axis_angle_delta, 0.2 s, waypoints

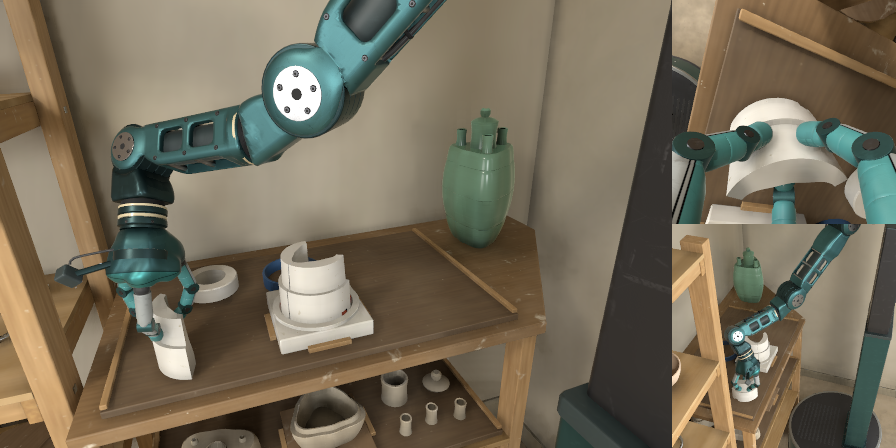R 360 404 94, 16 6 -99, 97 -19 15, 25, tips 0 -20 152, 18 10 152, -20 11 153. Base. Camera -229 316 449, 88 -28 -38, -33 -94 -5

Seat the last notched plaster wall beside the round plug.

position: 1.0 0.2 1.3; rotation: -0.21 -0.90 0.39 0.2; gripper: 0.8; thumb: 0.0 1.4 -0.7; index: -1.5 -0.8 -0.8; middle: 1.9 -1.1 -1.0
base: 0.1 0.0 0.0
